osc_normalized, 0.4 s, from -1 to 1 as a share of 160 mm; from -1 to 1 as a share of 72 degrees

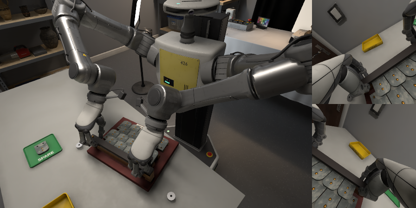R 590 -42 75, -1 0 -100, 99 12 -1, 17, tips 16 34 134, 26 68 135, 7 68 135, -11 46 61. L 567 164 73, 0 0 -100, -99 -12 0, 17, tips 16 -33 134, 26 -67 135, 7 -67 136, -11 -45 61. Base. Camera 772 408 589, -58 -50 -64, -63 78 -4

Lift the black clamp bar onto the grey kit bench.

[-0.001, -0.001, 0.046, 0.000, 0.000, 0.000, 0.95, 0.000, 0.000, 0.000, 0.000, 0.000, 0.000, 0.000, 0.000, 0.000, 0.000, 0.000, 0.000, -0.003, 0.004, 0.049, 0.000, 0.000, 0.000, 0.96, 0.000, 0.000, 0.000, 0.000, 0.000, 0.000, 0.000, 0.000, 0.000, 0.000, 0.000, 0.000, 0.000, 0.000, 0.000]
